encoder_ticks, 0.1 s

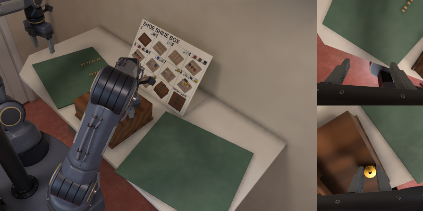R joints -25 26 3 103 -22 62 63, 412 -71 1017, 0 0 -100, -41 -91 0, 23. L joints -2 0 -22 94 -19 80 -2, 356 407 1119, 0 0 -100, 26 -96 0, 80. Torso joints 530. Base. Camera -108 -627 1825, 55 44 -71, 66 -75 5
1767,2349,2081,3216,1800,2755,2770,23,2021,2048,1803,3117,1829,2956,2031,80,530,0,0,2048

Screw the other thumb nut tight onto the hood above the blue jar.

1728,2351,2031,3215,1823,2750,3080,0,2021,2048,1803,3116,1829,2957,2030,80,530,0,0,2048
